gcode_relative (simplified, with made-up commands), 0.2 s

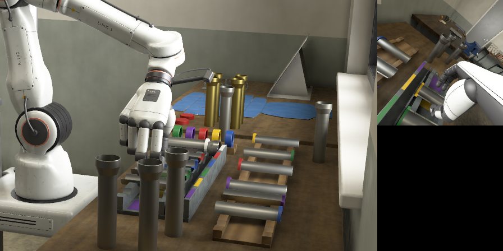R 388 -112 68, 0 0 -100, -1 -100 0, 54, tips 21 29 177, 33 104 178, 9 104 178, -14 57 94, -30 56 85. Camera 750 -1450 495, -20 95 -23, 97 22 5

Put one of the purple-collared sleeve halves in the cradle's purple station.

G91 G1 X21.1 Y-0.7 Z17.8 A0.0 B0.0 C0.3 S54.0
